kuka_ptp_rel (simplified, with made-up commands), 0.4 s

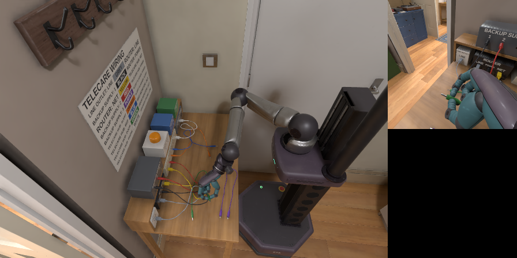R joints 42 96 81 124 46 -48 -84, 443 263 920, -13 55 -83, 97 23 0, 0, tips 17 36 106, 20 55 108, 7 45 63, -10 42 56, -22 42 51. Torso joints 731. Base. Camera 394 685 1845, 14 -67 -73, -99 -13 -6

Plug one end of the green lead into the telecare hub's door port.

PTP_REL {A1 0.33, A2 0.21, A3 0.06, A4 0.03, A5 -0.15, A6 0.44, A7 -0.20}
GRIP(0.4)
SET_thumb({thumb_x 0.0, thumb_y -3.7, thumb_z 2.1})
SET_index({index_x -0.7, index_y 3.1, index_z 2.1})
SET_ring({ring_x 0.0, ring_y 0.0, ring_z -1.1})
